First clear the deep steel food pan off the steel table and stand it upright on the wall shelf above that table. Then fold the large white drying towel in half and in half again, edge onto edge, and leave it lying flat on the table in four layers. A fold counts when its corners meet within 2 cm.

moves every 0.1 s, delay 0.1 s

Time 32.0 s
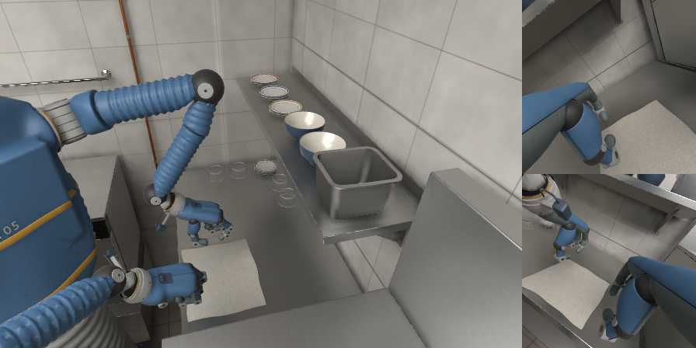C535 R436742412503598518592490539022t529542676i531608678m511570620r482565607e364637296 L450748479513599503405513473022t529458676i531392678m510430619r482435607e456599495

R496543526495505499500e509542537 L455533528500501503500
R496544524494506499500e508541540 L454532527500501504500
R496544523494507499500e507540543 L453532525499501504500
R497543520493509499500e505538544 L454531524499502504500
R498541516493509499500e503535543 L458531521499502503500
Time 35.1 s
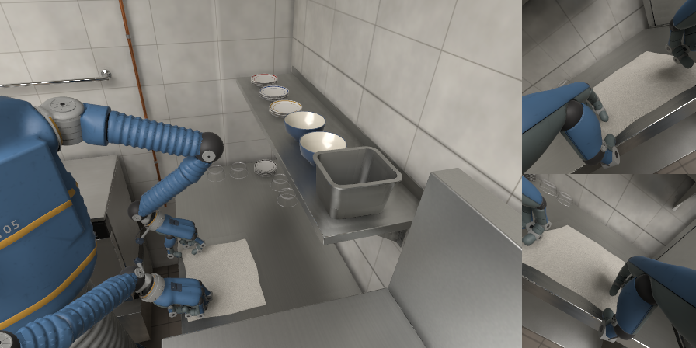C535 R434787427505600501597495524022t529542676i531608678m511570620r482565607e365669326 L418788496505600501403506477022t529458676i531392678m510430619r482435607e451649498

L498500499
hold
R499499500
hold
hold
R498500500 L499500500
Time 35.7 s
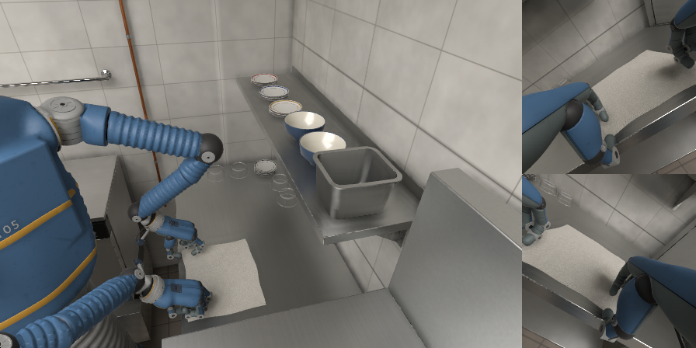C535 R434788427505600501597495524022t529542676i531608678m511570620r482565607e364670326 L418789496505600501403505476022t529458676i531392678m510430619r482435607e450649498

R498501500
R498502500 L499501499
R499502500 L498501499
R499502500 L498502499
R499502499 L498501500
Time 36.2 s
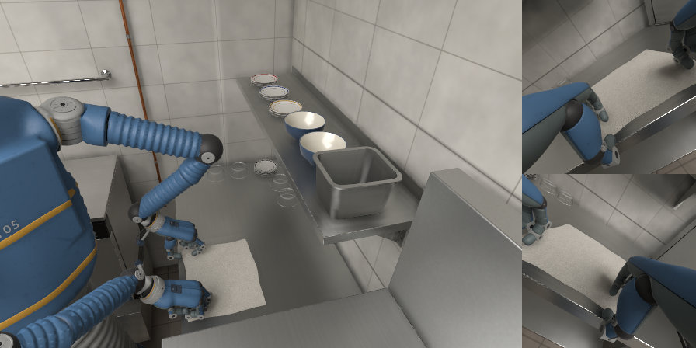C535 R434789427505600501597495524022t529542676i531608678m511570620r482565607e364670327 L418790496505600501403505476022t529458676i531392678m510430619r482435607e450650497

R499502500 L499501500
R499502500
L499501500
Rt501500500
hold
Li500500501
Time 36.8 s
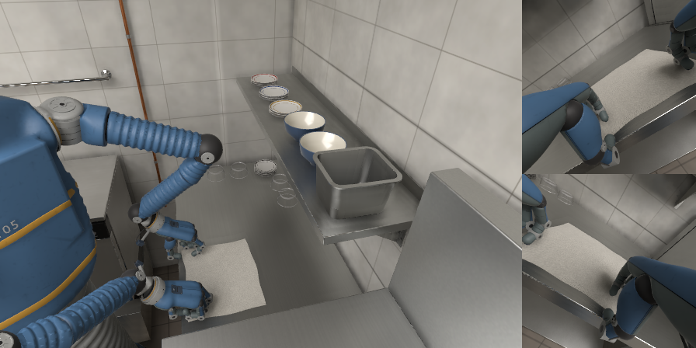C535 R434790427505600501597495524022t529541676i531608678m511570620r482565607e364670327 L417790496505600501403505476021t529458675i531392678m510430619r482435607e450650498

hold
Rt501506500i501495500 Lt500495501i500504501
Li500505500
Rt500505500
Ri500495500 Lt500497500i500505500
R498500499
R498501499t500502501i500496501 Li500504500
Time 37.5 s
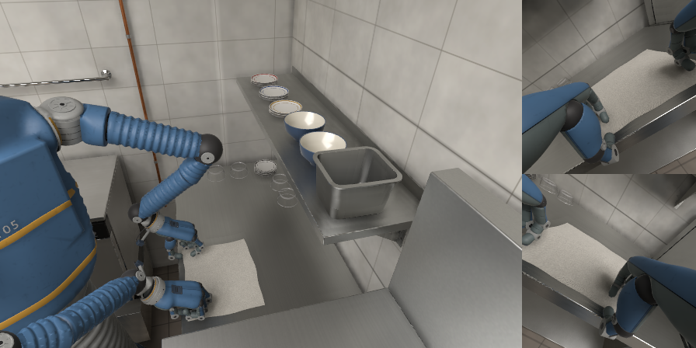C535 R434790427505600501597495524013t529547675i532602678m511570620r482565607e364671327 L417790496505600501403505476013t529453676i531398678m510430619r482435607e450650498

Rt500503501i500496501 Lt500498500i500504500
Ri500496500 Li500504501
Rt500504500i501495500 Lt500497501i500504501
Rt500504500i501495500 Lt500497501i500504501
Lt500496501i500504501
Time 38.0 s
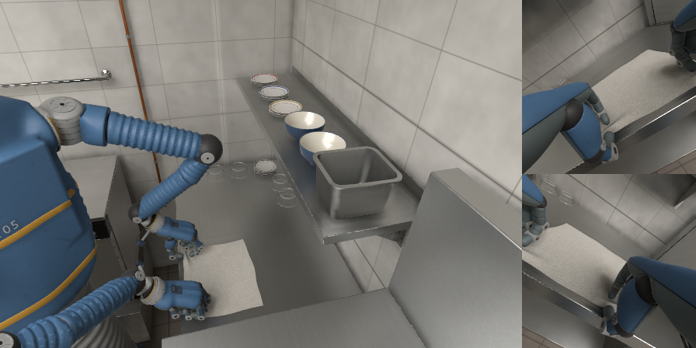C535 R434790427505600501597495524006t529551676i533595678m511570620r482565607e364671327 L418790496505600501403505476007t529450676i532404678m510430619r482435607e450650498

Rt500503500i500496500 Lt500496500i500504501
Rt500503500i500496501 Lt500496500i500504501
Rt500503500i500496501 Lt500496500i500504501
Rt500504500i500496501 Lt500496500i500504501
R498502499t500504500i500496501 L498500500t500496500i500504501
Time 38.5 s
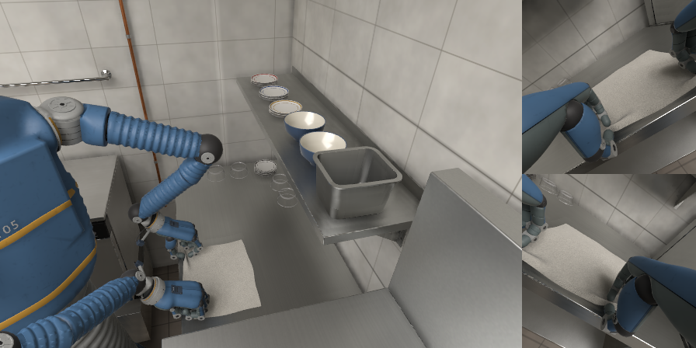C535 R434790427505600502597494524000t529555676i533588678m511570620r482565607e364671327 L418790496505600501403506476000t529444676i533410678m510430619r482435607e450650498

Rt500504500i500496501 L498501500t500496500i500504501
Rt500504500i500497501 Lt500496500i500504501
Rt500505500i500502501 Lt500495499i500504500
R497501499t500501499i500500501 Lt500500499i500499501
Rt501507497i501494497m500500497r500500497 Lt501495497i501504498m500500499r500500499
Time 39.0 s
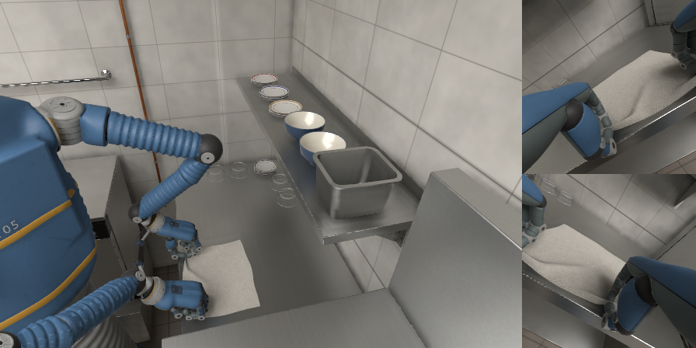C535 R434790427505600502597494524000t529559676i534585678m511570620r482565607e364671327 L418790496506600501403506476000t529441677i533414678m510430619r482435607e450650498

R498502499t502512494i502487494m500499495r500500495 L498501500t502488495i502510495m500500496r500500495
Rt502517492i503484491m500499495 Lt503482492i503515492m500501495
Ri503485492m500500495r500500495 Li503515492m500501495r500500495
Rm500500495r500500495 Lm500500495r500500495
Rm500500495 L498501500m501500495
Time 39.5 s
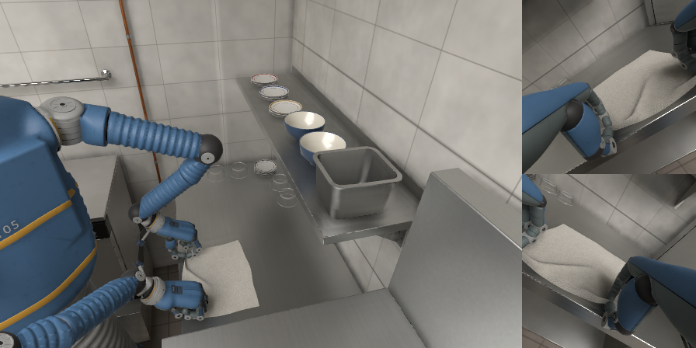C535 R434790427505600502597494524000t530560675i534584677m511570613r482565600e364671327 L418790496505600501403505476000t530440676i536415678m510431613r482435601e450650498

Rm500500495r500501496 Lm501500495r500499496
R498502499m500500495r500501496 Lm500500495r500499496
Rm500500495r500501496 Lm500500495r500499496
Rm500500495r500501496 Lm500500495r500499496
Rm500501496 Lm500499496r500499497
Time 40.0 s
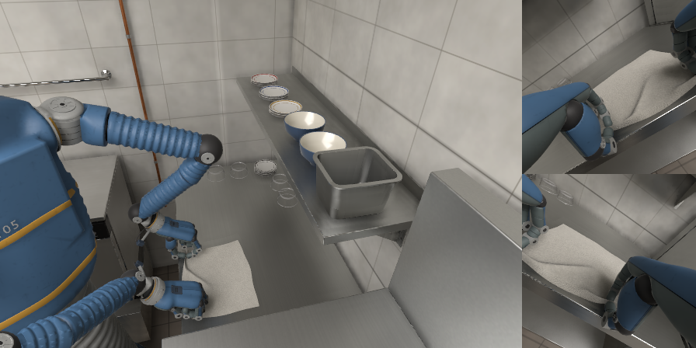C535 R434790427505600502597494524000t530560675i534584677m511570605r482566594e364671327 L418790496505600501403505476000t530440676i537415677m511431605r482434594e450650498

Rm500502497r500502497 L499501500m500498497r500498497
Lm500498498
Rr500502499 Lm500498499r500498499
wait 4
R498496499 L498496500
R497489499 L498489499
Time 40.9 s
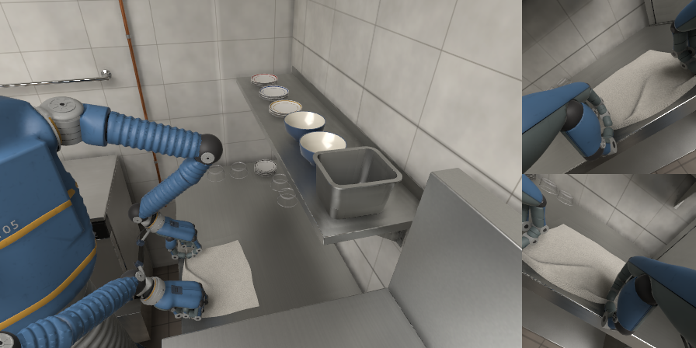C535 R434790427505600502597494524000t530560675i534584677m511572601r482569590e364671327 L418790496505600501403505476000t531440676i537415677m511428601r482431590e450650498

R496480499 L497480499
R494471499e506485492 L494472498
R490465497e507482489 L489466498
R485461495e507479486 L485461497
R482460495e507477485 L481460496
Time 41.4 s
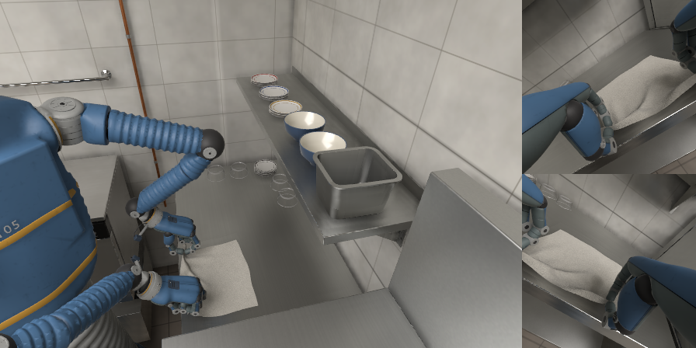C535 R432779427506600502597494523000t529560675i534583677m511572601r482569590e366664321 L415779495505600501403505476000t531440676i537415677m511428601r482431590e452643499

R481460495e506477486 L480461496
R484467495e505481490 L483468497
R487475497 L487475497
R492486498 L492486498
R496494499
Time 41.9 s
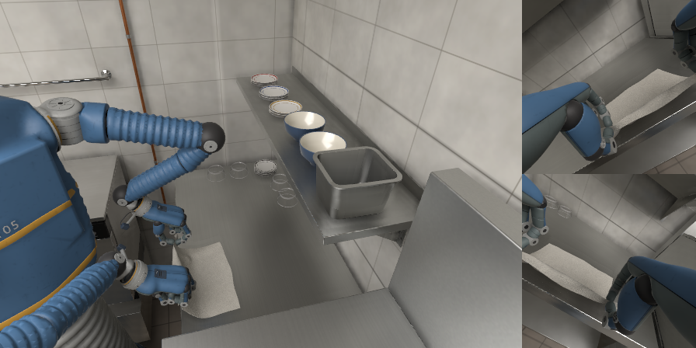C535 R425764425506600502597493523000t529560675i534583677m511572601r482569590e367657315 L408764493505600501403505476000t531440676i537415677m511428601r482431590e453639500

hold
hold
R499498499500500501500
R498498499
L496498500
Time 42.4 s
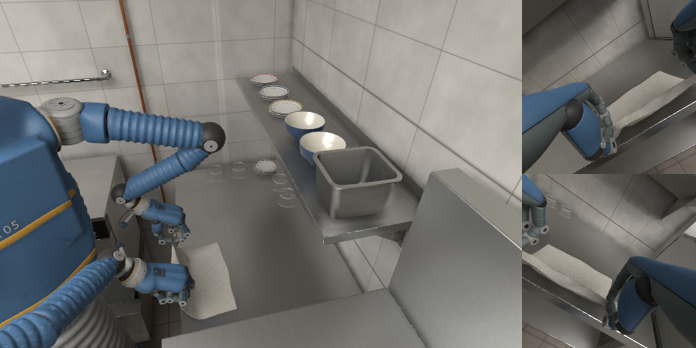C535 R425764425505600501597495524000t529560675i534583677m511572601r482569590e367656315 L408764493505600501403505476000t531440676i537415677m511428601r482431590e453639500

hold
hold
hold
hold
hold
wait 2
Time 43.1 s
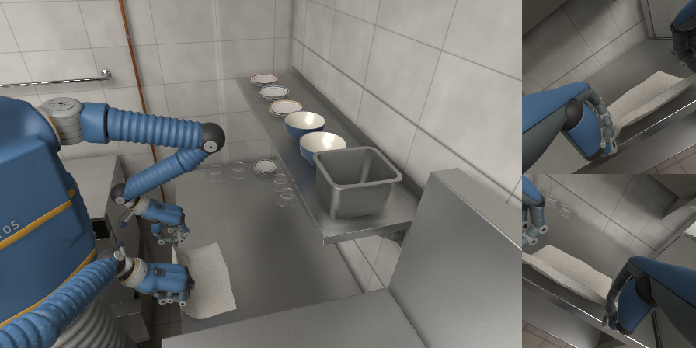C535 R425764425505600501597495523000t528560675i534583677m511572601r482569590e367656315 L408764494505600501403505476000t531440676i537415678m511428601r482431590e453640500

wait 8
R506496501502499500500 L505497500500499500500
R515493502504498500500 L512497501500498499500
R528491503506497500500 L522499503500497499500
R536493505508496500500e502495499 L528504505501496498500
R540501506509497500500e502502506 L530510506
R539510507508498500500e501509512 L528517507
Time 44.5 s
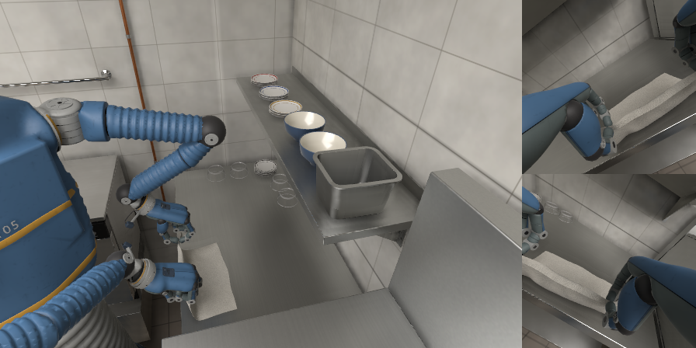C535 R435762427503600509596494527000t528560675i534583677m511572601r482569590e369653315 L417765495506600501404507472000t530440676i537415678m511428601r482431590e454631502

R535519507506499499500e500515518 L524521506
R531525507505500498500e499521523 L523523506
R528529506505501498500e498524526 L522523506501500499500
R527530506505501498500e498525529 L522523506501500498500
R525528505504501498500e498523530 L520521505
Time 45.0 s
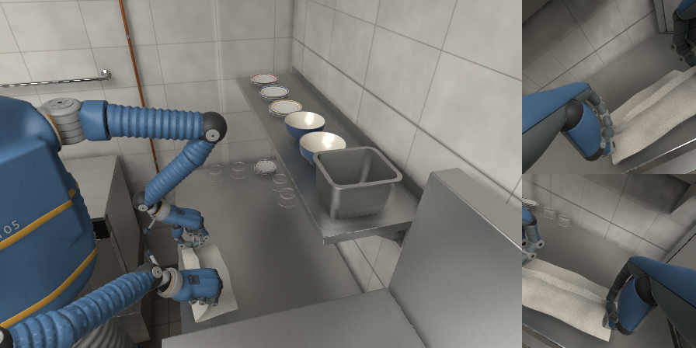C535 R452773431501599517596494529000t528560675i534583677m511572601r482569590e370659326 L429776498507600502404507472000t530440676i537415678m511428601r482431590e454632502

R522525505504501498500 L517519504
R518520504503501497500 L514515504
R515516503502501497500 L511512503
R510512503 L507509502
R507508502501501498500 L505506501
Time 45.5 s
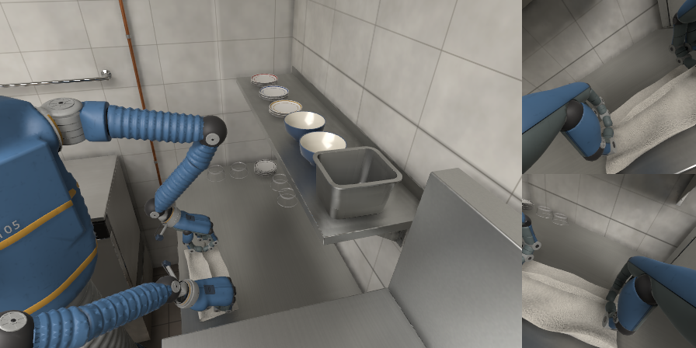C535 R461785434501598521595493529000t528560676i534583677m511572601r482569590e370665336 L437785500508600502404508472000t530440676i537415678m511428601r482431590e454634501

R503503501 L502502501
hold
hold
hold
R498499500
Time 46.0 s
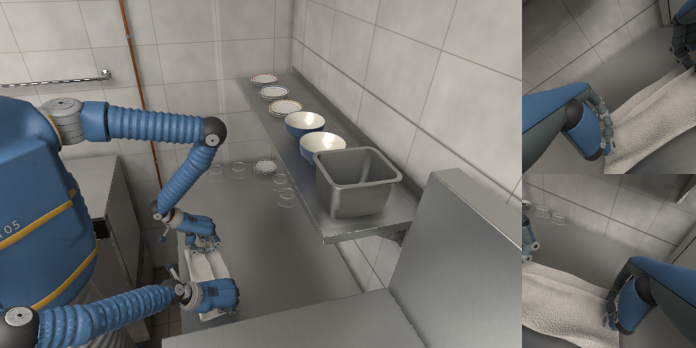C535 R463786434502597522596492528000t528560676i534583677m511572601r482569590e369666338 L438786501508600502404508472000t530440676i537415678m511428601r482431590e454634501

hold
hold
hold
R497498499
R496498499 L499499500
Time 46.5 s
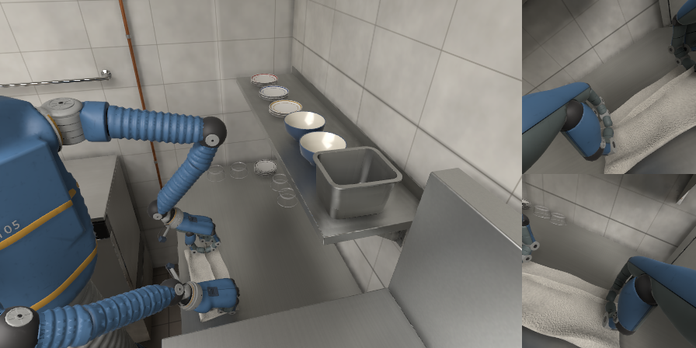C535 R463787434502597522596491528000t528560676i534583677m511572601r482569590e369666338 L438786501508600502404509472000t530440676i537415678m511428601r482431590e454635501

hold
R497498500
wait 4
Rt503513494i502490494m500500502r500499501 Lt501486494i500512494m500501502r500501501
Rt503502498i500503499m500501506r500497507 Lt500498497i498500498m500501508r500503507
Rt502490500i498515501m500499514r499500511 Lt499509500i496487501m500502513r500500510
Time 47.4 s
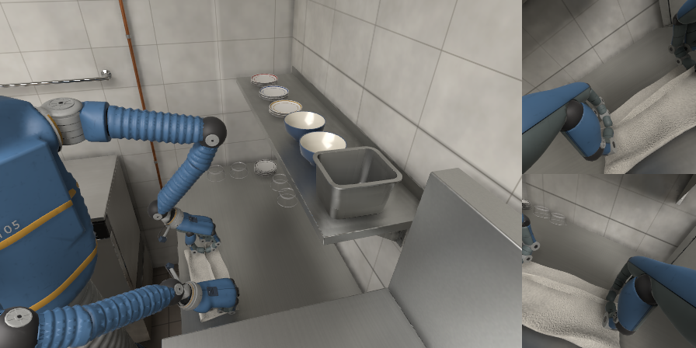C535 R463786434502597522596491528000t528560676i534583677m511572602r482568591e369666338 L439786501508600503404509472000t530440676i536415678m511428602r482432591e454635501

Rt501487501i497519502m500498515r500497513 Lt499513501i496483501m500500510r500503513
Rt500487501i497517502r500498510 Lt499513502i496483502m500500510r500502510
Rt500494501i499508501m500499505 Lt500506500i498493500m500500507
Ri500502500m500500502
Ri500499500 Li500501500
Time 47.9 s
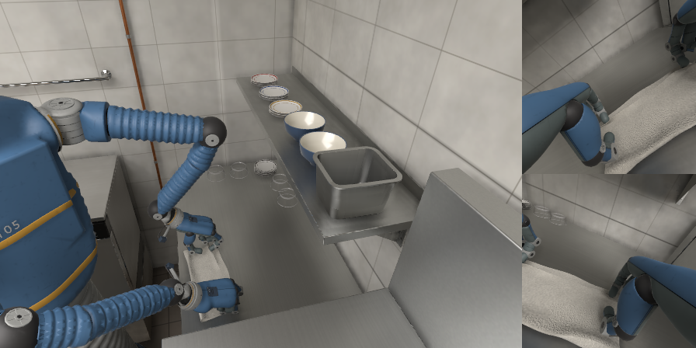C535 R463786434502597522596491528014t529547676i531604679m511569619r481565606e369666338 L439786501508600502404509472014t529453676i531396678m511430619r482435606e454635501

hold
hold
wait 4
R498498500 L500498500
R500497501 L502497501
R503496502 L505496502
